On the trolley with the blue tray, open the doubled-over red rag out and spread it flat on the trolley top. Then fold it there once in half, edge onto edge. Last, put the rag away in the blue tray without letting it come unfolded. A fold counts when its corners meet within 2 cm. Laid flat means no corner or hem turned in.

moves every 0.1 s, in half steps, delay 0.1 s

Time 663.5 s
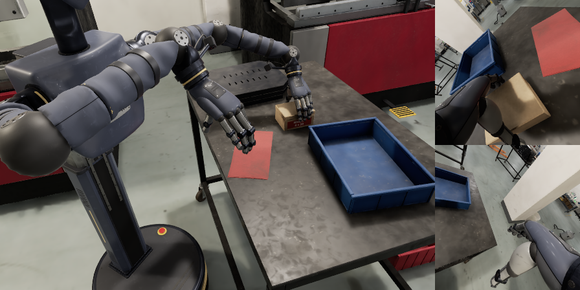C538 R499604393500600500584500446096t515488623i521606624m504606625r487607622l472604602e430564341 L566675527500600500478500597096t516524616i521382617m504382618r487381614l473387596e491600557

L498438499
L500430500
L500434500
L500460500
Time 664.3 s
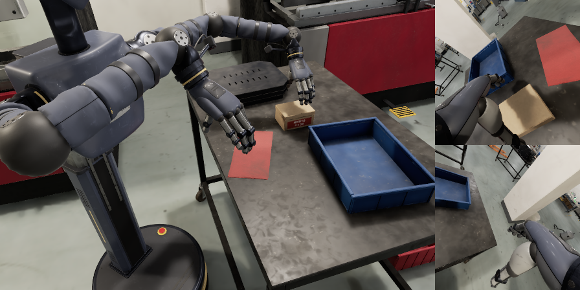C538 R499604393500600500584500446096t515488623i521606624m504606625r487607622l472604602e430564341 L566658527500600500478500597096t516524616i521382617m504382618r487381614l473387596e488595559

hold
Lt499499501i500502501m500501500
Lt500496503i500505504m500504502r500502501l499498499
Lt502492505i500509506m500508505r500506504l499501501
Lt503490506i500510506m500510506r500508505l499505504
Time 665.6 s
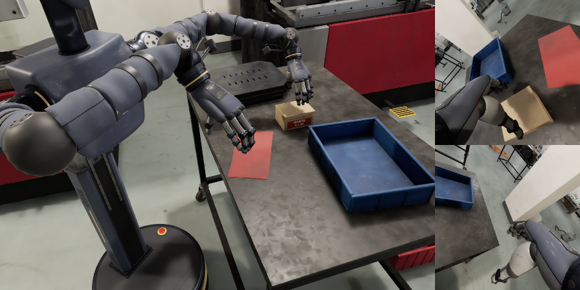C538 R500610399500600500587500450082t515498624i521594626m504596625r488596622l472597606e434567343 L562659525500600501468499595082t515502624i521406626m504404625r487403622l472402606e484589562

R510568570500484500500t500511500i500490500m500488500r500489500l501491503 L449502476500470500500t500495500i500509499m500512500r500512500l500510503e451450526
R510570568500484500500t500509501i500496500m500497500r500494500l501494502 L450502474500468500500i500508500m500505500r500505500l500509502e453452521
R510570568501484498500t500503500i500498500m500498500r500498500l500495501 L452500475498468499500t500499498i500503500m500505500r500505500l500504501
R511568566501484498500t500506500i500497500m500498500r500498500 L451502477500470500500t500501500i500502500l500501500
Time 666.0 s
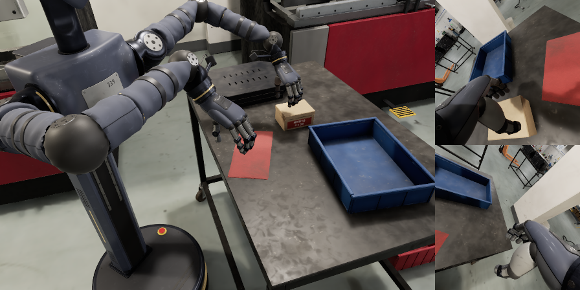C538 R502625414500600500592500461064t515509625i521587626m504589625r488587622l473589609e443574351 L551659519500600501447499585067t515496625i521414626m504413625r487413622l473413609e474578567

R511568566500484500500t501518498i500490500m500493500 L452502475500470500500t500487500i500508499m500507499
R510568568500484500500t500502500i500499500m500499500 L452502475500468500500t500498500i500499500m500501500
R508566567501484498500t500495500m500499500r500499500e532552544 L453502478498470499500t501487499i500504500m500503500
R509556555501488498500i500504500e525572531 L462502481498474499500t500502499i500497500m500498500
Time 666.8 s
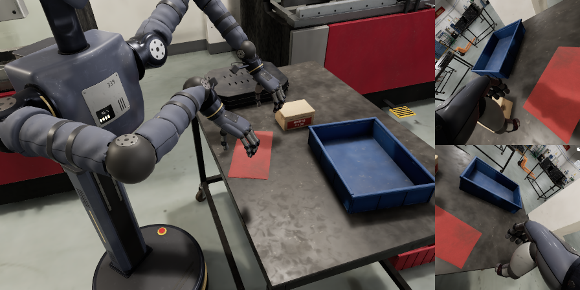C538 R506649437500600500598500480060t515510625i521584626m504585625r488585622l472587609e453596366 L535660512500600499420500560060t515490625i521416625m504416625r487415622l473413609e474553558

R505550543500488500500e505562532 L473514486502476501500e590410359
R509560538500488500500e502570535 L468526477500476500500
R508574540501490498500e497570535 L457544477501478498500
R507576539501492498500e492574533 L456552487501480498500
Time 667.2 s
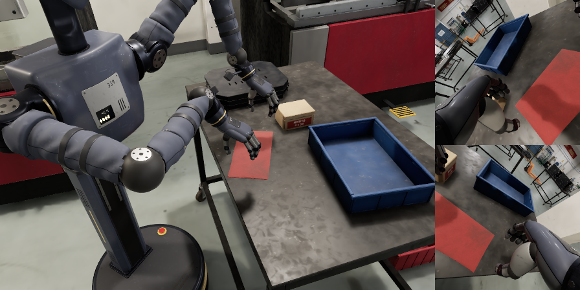C538 R508663446500600500599500488060t515509625i521584626m504585625r488585622l472587609e454611374 L528666507500600500411500546060t515491625i521416625m504416625r487415622l473413609e491541532

R505566532499494497500e487568527 L465552495500482500500
R504558523499494497500e483562521 L474546494498486499500
R503550514501494498500e483550517 L479540494499488497500
R501536509 L484530496501492498500
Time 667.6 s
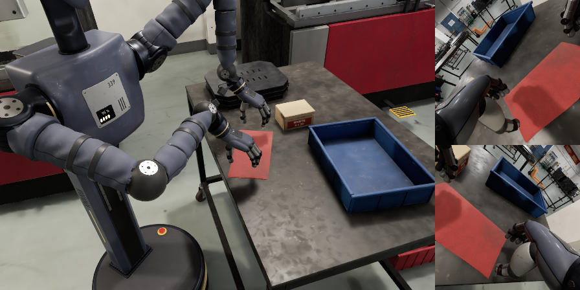C538 R509676451501600500600499493060t515509625i521584626m504584625r488585622l472587609e451624379 L522676506501600500406501535060t515491625i521416625m504416625r487415622l473413609e500550529

R500516504501498498500 L493514497
hold
hold
hold
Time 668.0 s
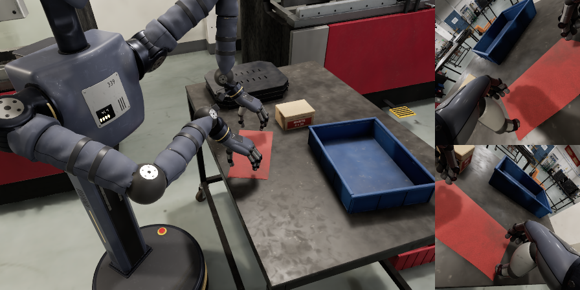C538 R509678452501600500600499494060t515509625i521584626m504584625r488585622l472587609e450625380 L521678506502600500406501534060t515491625i521416625m504416625r487415622l473413609e502553529

hold
L500458500499500502500
L497424501
L496440500
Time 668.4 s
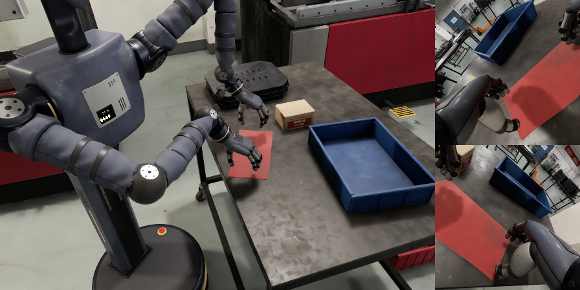C538 R510678452501600500600499493060t515509625i521584626m504584625r488585622l472587609e450625379 L521670506501600500406501534060t515491625i521416625m504416625r487415622l473413609e497544527

hold
hold
hold
hold
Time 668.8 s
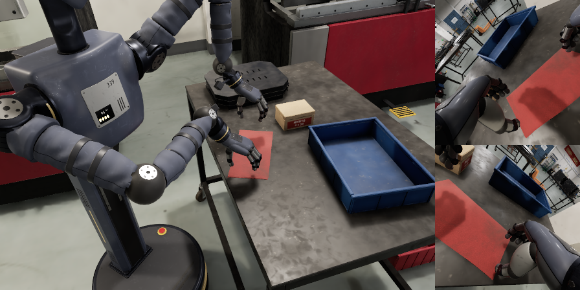C538 R509678452501600500600499493060t515509625i521584626m504584625r488585622l472587609e450625379 L521667506501600500406501534060t515491625i521416625m504416625r487415622l473413609e495541527

R498498499 L498498499
hold
L498498499498500499500
L499496497496500500500
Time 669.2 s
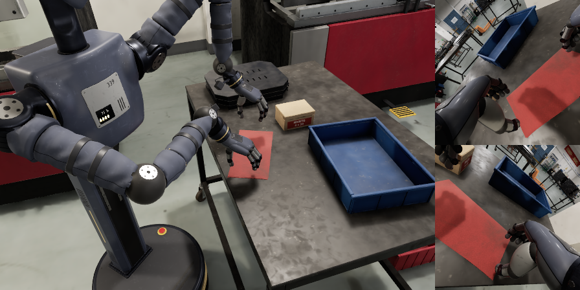C538 R509677452501600500600499493060t515509625i521584626m504584625r488585622l472587609e450625379 L521667506501600499406501534060t515491625i521416625m504416625r487415622l473413609e495541527

L495494496492500503500
L491490496492502505500
L487488495490502505500e476492523
L485486494487502506500e472494528
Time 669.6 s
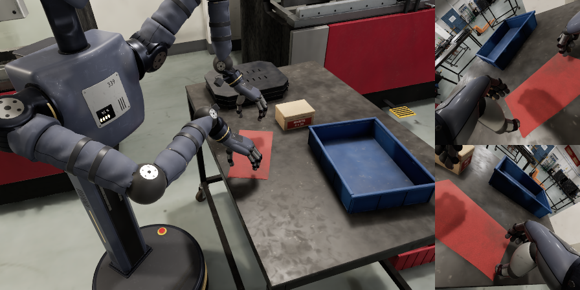C538 R509678452501600500600499493060t515509625i521584626m504584625r488585622l472587609e450625379 L519665505498600493406501535060t515491625i521416625m504416625r487415622l473413609e491540532

L481488493486504509500
L479488494485504511500
L475490497487504512500
L471492497489506513500
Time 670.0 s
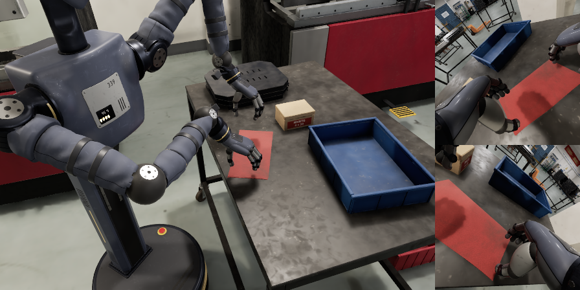C538 R509678452501600500600499493060t515509625i521584626m504584625r488585622l472587609e450625379 L514663503490598483407497538060t515491625i521416625m504416625r487415622l473413609e482540541

L468494499489506513500
L468498500491506512500
L467504502495506513500
L469510503498506512500e455532551
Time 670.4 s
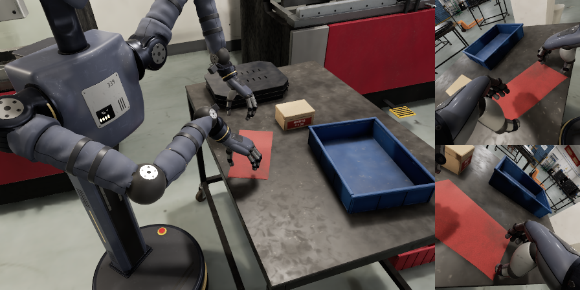C538 R509678452501600500600499493060t515509625i521584626m504584625r488585622l472587609e450625379 L507662503480595477410491542060t515491625i521416625m504416625r487415622l473413609e473544552

L474514505500506511500
L478516507503506510500e457546550
L484520509506506507500e463550546
L491524507508504501500e470552540
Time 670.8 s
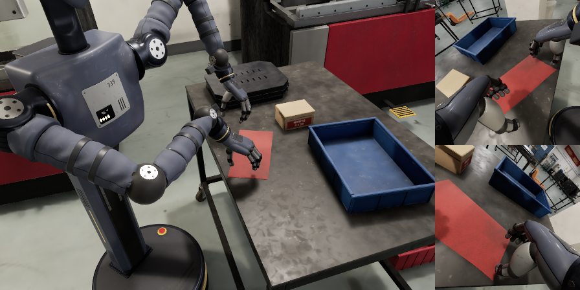C538 R509677452501600500600499494060t515509625i521584626m504584625r488585622l472587609e450625379 L502666505473594480412485546060t515491625i521416625m504416625r487415622l473413609e463553563

L500524506511500498500
L509522504512500496500
L518520505512500492500
L524518505512498490500
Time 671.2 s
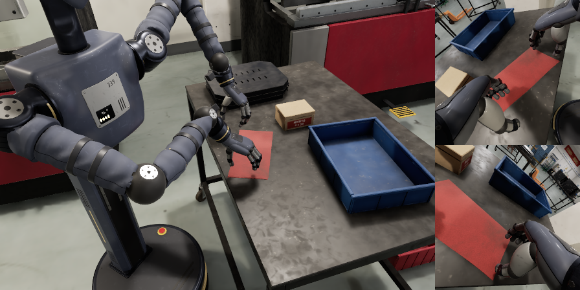C538 R509678452501600500600499493060t515509625i521584626m504584625r488585622l472587609e450625379 L503671507476596488412484545060t515491625i521416625m504416625r487415622l473413609e459565569

L530514501511494487500
L535508498512494485500
L537504497511494483500
L536500497508494484500e502538507
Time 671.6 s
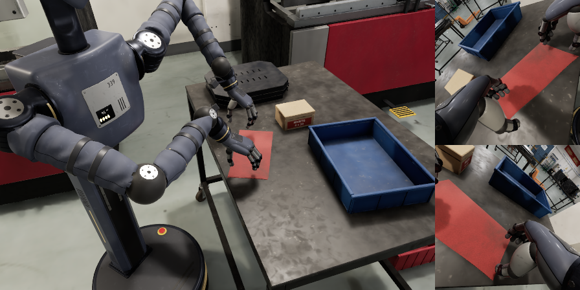C538 R509678452501600500600499493060t515509625i521584626m504584625r488585622l472587609e450625379 L511673507487599495409490540060t515491625i521416625m504416625r487415622l473413609e459574572

L534498496506494483500e500536506
L531496497506494485500e503530503
L527494497505496487500
L520494497502496490500
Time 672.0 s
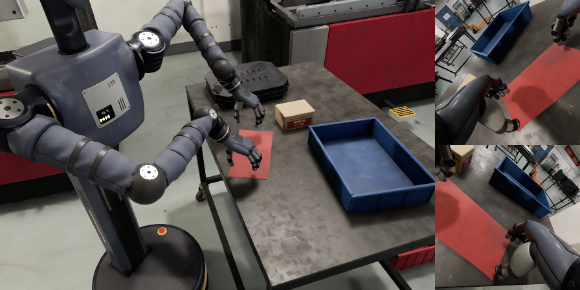C538 R509678452501600500600499493060t515509625i521584626m504584625r488585622l472587609e450625379 L519672506498600499407498535060t515491625i521416625m504416625r487415622l473413609e459580573

L514496497500498494500
L507498498501498496500
hold
hold
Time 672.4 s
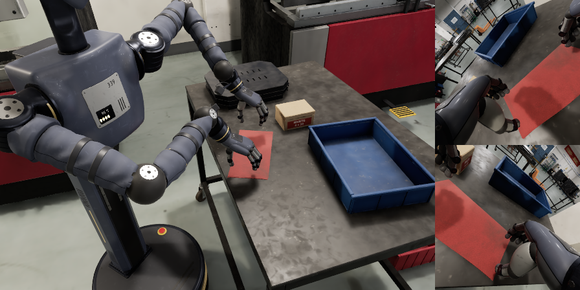C538 R509678452501600500600499493060t515509625i521584626m504584625r488585622l472587609e450625379 L521672506501600500406501534060t515491625i521416625m504416625r487415622l473413609e460582573

hold
R500514500 L500526500
R500528500 L500552500
R500532500e492522505 L501554498
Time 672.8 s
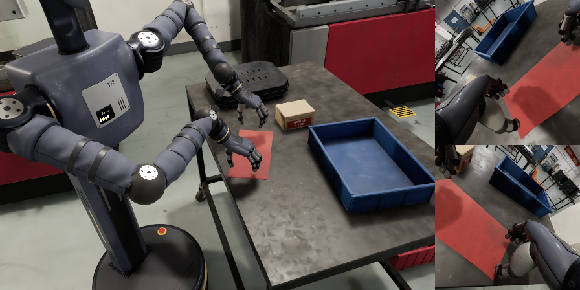C538 R509681452501600500600499493060t515509625i521584626m504584625r488585622l472587609e450626380 L521678506501600500406501534060t515491625i521416625m504416625r487415622l473413609e463584572

R500526500e487526506 L501542498
R500522500500502500500e486528508 L500534500
R498518499e489524506 L498526499
R498512499e493514502 L498516499
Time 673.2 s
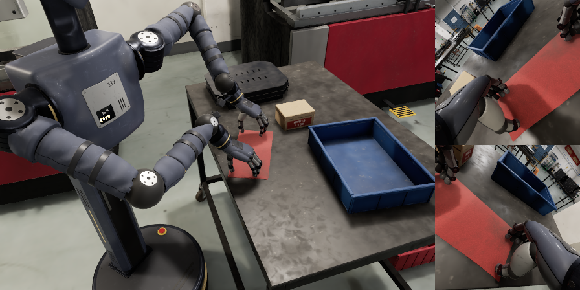C538 R509686452501600500600499493060t515509625i521584626m504584625r488585622l472587609e447632381 L521685506501600500406501534060t515491625i521416625m504416625r487415622l473413609e468587571

L498504499500502500500
L500500500
hold
hold
R500500500
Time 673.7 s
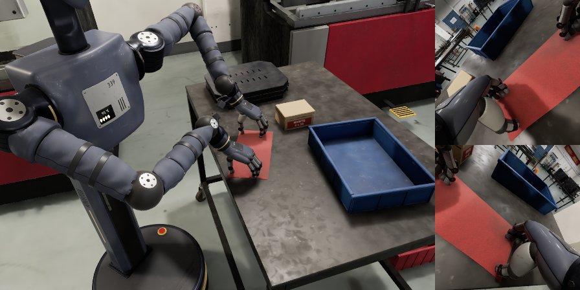C538 R509686452501600500600499493060t515509625i521584626m504584625r488585622l472587609e447632381 L521686506501600500406501535060t515491625i521416625m504416625r487415622l473413609e468588570

L500500500
hold
L500500500
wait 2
R500502500 L500502500500498500500
R500506500 L500506500
R500508500502498501500 L500510500
R498510499 L500510500
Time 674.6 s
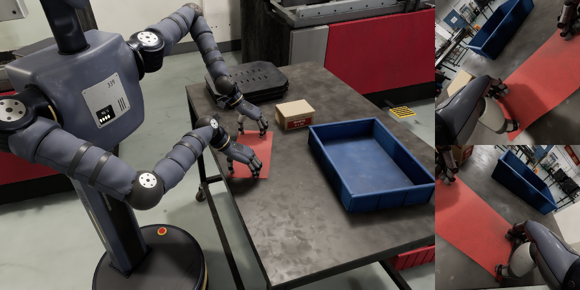C538 R509687452501600500600499493060t515509624i521584626m504584625r488585622l472587609e447632381 L521687506501600500406501534060t514491625i521416625m504416625r487415622l473413609e469588570

R501508498500500500500
L501508503
hold
Lt502500500m500499501
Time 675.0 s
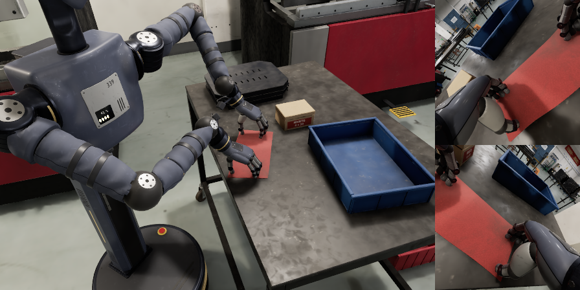C538 R509687452501600501600499493060t515509624i521584626m504584625r488585622l472587609e447632381 L521687506501600500406501534060t514491624i521416625m504416625r487415622l473413609e469588570

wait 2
R500506500t500505500i500496500m500495500r500495500l500495500 Lt501495500i500505500m500505500r500505500l500506500
L501506503
R500506500497502501500t500505500i500496500m500495500r500495500l500495500 L501506503498500499500i500505500r500505500l500506500
Rt500505500i500495500m500495500r500495500l500495500 Lt501495500i500505500m500505500r500505500l500506500
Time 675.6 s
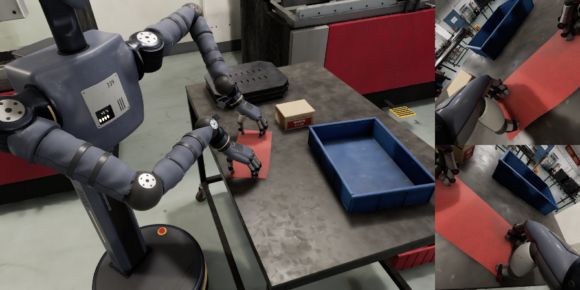C538 R509687452501600500600499493054t515512624i521581626m504580625r488580622l473582609e447632382 L521687506501600499406502534054t514489624i521420625m504420625r487420622l473419609e469588570

R501504498i500495500m500495500r500495500l500495500 Lt501495500i500505500m500505500r500505500l500506500
Rt501500500i500495500m500495500r500495500l500495500 Lt501495500i500505500r500505500l500506500
R501506498i500494500m500495500r500495500l500495500 Lt501495500i500505500m500504500r500505500l500505500
Ri500494500m500495500r500495500l500495500 L501504503t501495500i500505500m500504500r500505500l500505500
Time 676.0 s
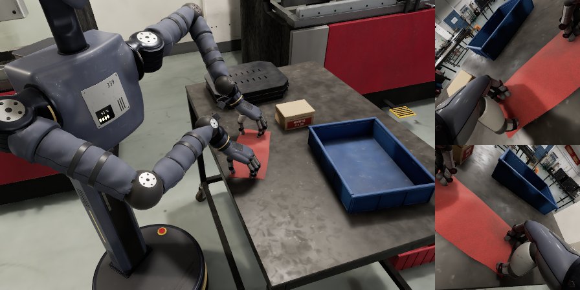C538 R509687452501600499600499493047t515513624i521576626m504575625r488574622l472575609e447632382 L521687506501600499406502534047t514488624i521426625m504424625r487426622l473426609e468588570

Rt500499500i500494500m500495500r500495500l500495500 Lt501494500i500505500m500504500r500505500l500505500
Ri500493499m500495500r500495500l500495500 Li500505500m500504500r500505500l500505500
Ri500493499m500495500r500495500l500495500 L502506501t500494500i500505500m500505500r500505500l500505500
Ri500493500m500495500r500495500l500495500 Lt500494500i500505500r500505500l500505500
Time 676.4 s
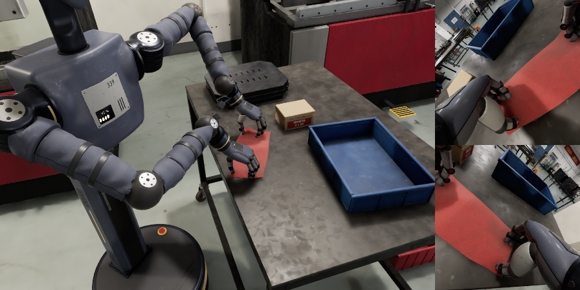C538 R509687452501600499600499493043t515511624i521570625m504569625r488568622l472569609e447632382 L521687506502600499406502534042t514486624i521432625m504428625r487432622l473433609e468588570

Ri500495500m500495500r500495500l500495500 Lt501498500i500505500m500505500r500505500l500505500
Ri500495500m500495500r500495500l500495500 Lt501498500i500506500m500505500r500505500l500505500
Ri500493499m500495500r500495500l500495500 L499504502i500506500m500505500r500505500l500504500
Rm500495500r500495500l500495500 L499506502i500507499m500505500r500505500l500505500
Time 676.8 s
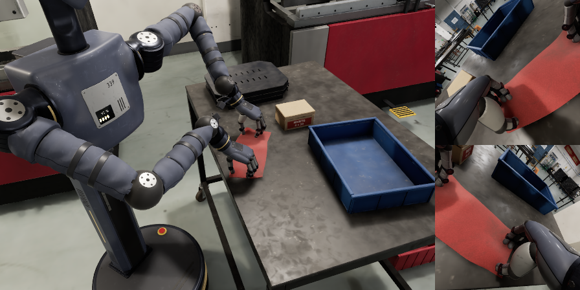C538 R509686452501600500600499493038t515511624i521566626m504563625r488562622l472563609e447632382 L521686506502600499406502534038t514487624i521435626m504433625r487439622l472439609e468588570

Ri500493500m500495500r500495500l500495500 Li500508499m500505500r500505500l500505500
Ri500494500m500495500r500495500l500494500 Li500503499m500505500r500506500l500505500
Ri500494500m500495500r500494500l500494500 Li500502499m500505500r500506500l500505500
Ri500492499m500495500r500494500l501494500 Lm500505500r500506500l500505500
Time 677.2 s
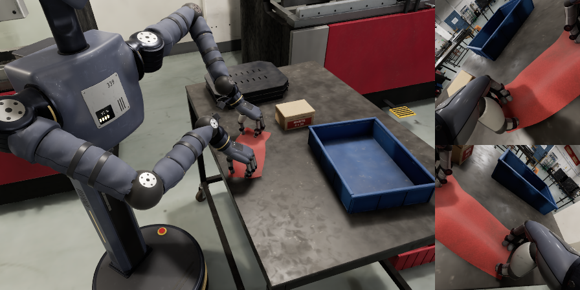C538 R509686452501600500600499493033t515511624i521561626m504557626r488555622l472556609e447632382 L521686506502600499406502534034t515487624i521438626m504438626r487445622l472445609e468588570

Ri500492499m500494500r500494500l501494500 Lm500506500r500506500l500505500
Ri500491499m500494500r500494500l501495500 Lt500493500m500501500r500499500l500501500
Ri499498499m500494500 Lt501486499i500504499m500503499r500496500l500495500
R500506500t500510500i499496499m500499500 L499506504t501479497i500508498m500504498r500496500l500495500
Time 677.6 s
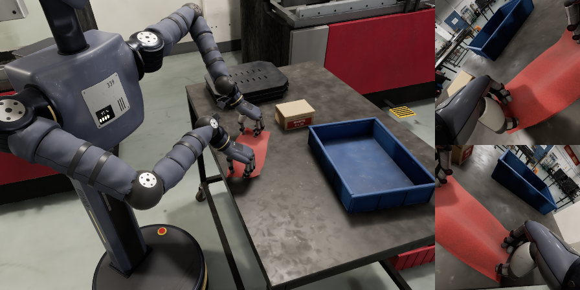C538 R509686452501600500600499493028t515510624i522556627m504550626r488548622l473549610e447632382 L521686506502600499406502534031t515485625i521440625m504439626r487447622l472447609e468588570

Rt500517499i499492497m500498498 Lt501476495i500510497m500507497r500499500l500497500
Rt501524497i499489496m500496497 L502504501t501481496i499508498m500507498r500502500l500501500
Rt501525496i499488496m501493497 L502504501t501486497i499506499m501507498r500503500l500503500
Ri499490497m501492497 Lm501508498
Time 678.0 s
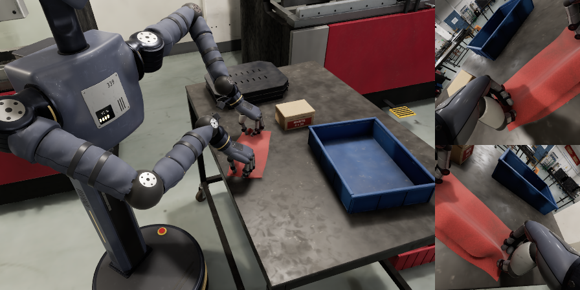C538 R509686452501600499600499493014t517522624i520550624m504551626r488547622l473549609e447632382 L521687506502600499406502534011t517472623i520450623m503440626r487447622l472445609e468588570

Rt499519496i500490497m501491497 Lt499486497i500503500m501510498r500503500l501503500
R499506497500500500500t497516496i500491497m500491497 Lt499486496i500503499m501511497r500503500l501503500
Rt498512497i499491497 Lt499485496i500503499r500503500l500503500
Lt498484496i500503500m501512497r500503499l500503500
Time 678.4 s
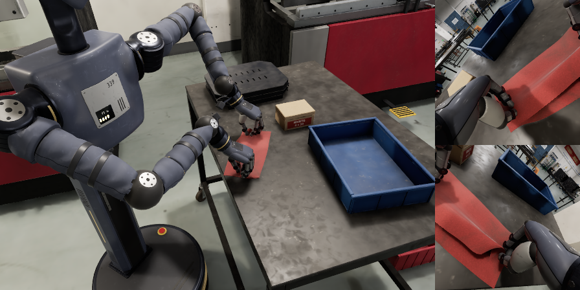C538 R509686452501600500600499493000t518531623i521546624m504544624r488547622l473549609e447632382 L521686506502600499406502534008t519471624i520454622m504441627r487451622l473449609e468588570

Rt498514496
Li500502500
Lt498482495i500503499m500513495
R501494496 L499498502m500514495
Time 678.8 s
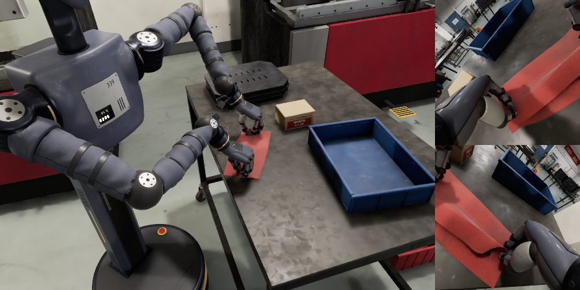C538 R509686452501600500600499493000t517531623i519547624m504545625r488547622l473549609e447632382 L521686506502600499406503534006t519470624i520457622m504441628r487453621l473451609e468588570

R501472498 L501478503
R501454498 L501458503i500503500
R500446500 L499450502t499488496i500505499m501507498
R498458499 L498458499t500489496i499507497
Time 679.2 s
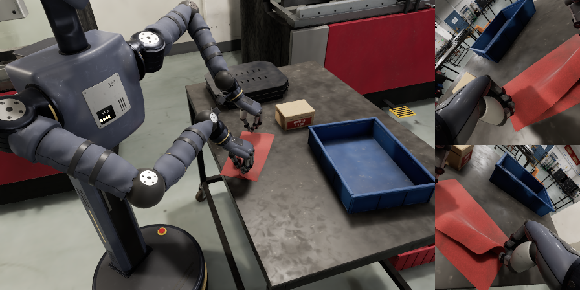C538 R509678452501600499600499493000t517531623i519547624m504544625r488547622l473549609e449628380 L521679506502600499406502534000t517462622i521453625m504455623r487453621l473451609e463584572

Lt500488496i498509496m500503500
R500498500 L501496498i499506497m500499499r500496500l500496500
hold
Lt501488496i500506497
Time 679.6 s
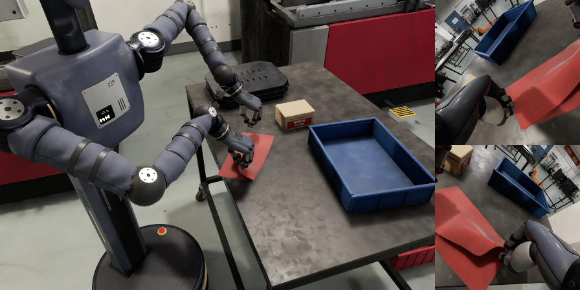C538 R509676452501600500600499493000t517531623i519547624m504544625r488547622l473549609e449627380 L521676506502600499406502534000t516461622i521452625m504454623r487450621l473448609e462583572

Lt500494498i499504498m500498501
Lt500502501i499500500m500497502
Lt499503501
hold
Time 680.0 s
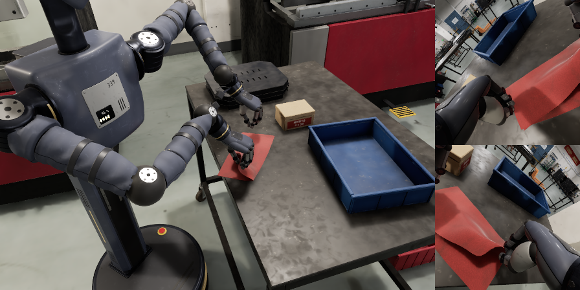C538 R509676452501600500600499493000t517531623i519547624m504544625r488547622l473549609e450627380 L521676506502600499406502534000t515463623i521451625m504451625r487449621l472447609e462583572

Li500501500
L491500490498502493500t500504500i500494501m500493501r500494501l499494501
L481502478495502485500t500515501i501480502m499481502r500484502l498485502
L477502472492504482500t500523501i500472501m500471501r500473501l499475501
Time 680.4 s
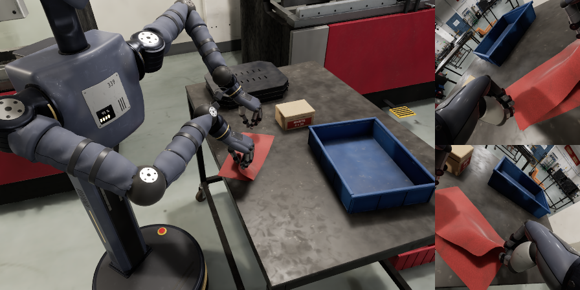C538 R509676452501600500600499493000t517531623i519547624m504544625r488547622l473549609e450627380 L519676504507600497407507535009t515468624i521445627m504444626r487443622l471441610e461585573

L475502471492504482500t500520501i500474499m500478500r501479500l500478500
L475502471492504482500m500486499
L477502472492504482500t500505500i500492499m500493499r500492499l502491498
L477502472494504483500i500497499e520512493
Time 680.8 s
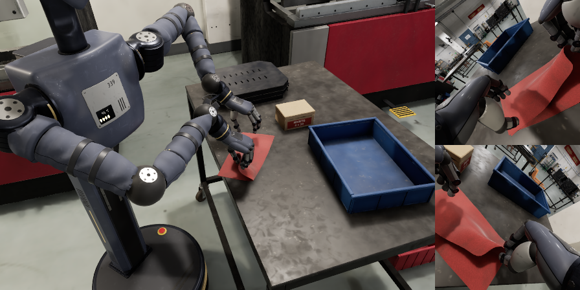C538 R509676452501600500600499493000t517531623i519547624m504544625r488547622l473549609e450627380 L515677498520598491410522537053t515488625i521419626m504420626r488421622l472418610e460589573

L477504472494504483500e534506489
L477506472492504482500l500499500e544508485
L478506472492504482500e552510481
R500498500 L481506471494504483500e561512474
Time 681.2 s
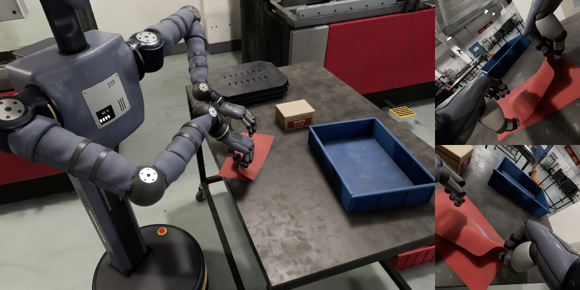C538 R509676452501600500600499493000t517531623i519547624m504544625r488547622l473549609e450627380 L510677491533593485414536537055t515489625i521418625m504418625r487417622l473415609e469590570

L485508473495504485500e563520470
L488510474e553520473
L490510475501502498500e542518475
L493510478500502500500
